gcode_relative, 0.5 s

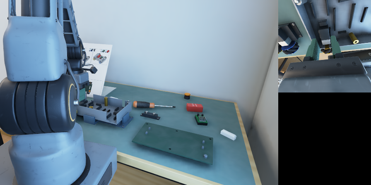R 384 154 85, 0 0 -100, -12 -99 0, 33. Base. Camera -190 -256 362, 91 23 -35, 26 -97 3

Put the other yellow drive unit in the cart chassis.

G91 G1 X6.7 Y28.1 Z22.9 A0.0 B0.2 C24.8 S32.6
